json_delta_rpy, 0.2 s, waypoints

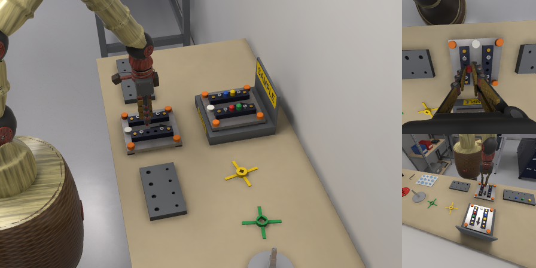R 441 275 102, 0 1 -100, 0 100 1, 15. Base. Camera 308 -1055 1298, 17 70 -69, 97 -23 0

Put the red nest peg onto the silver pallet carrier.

{"arm": {"position": {"x": -0.5, "y": -12.4, "z": -11.8}, "rotation": {"roll": -0.5, "pitch": -0.2, "yaw": 0.0}, "grip": 0.00}, "base": {"forward": 0.0, "left": -0.2, "turn_left": 0.0}}
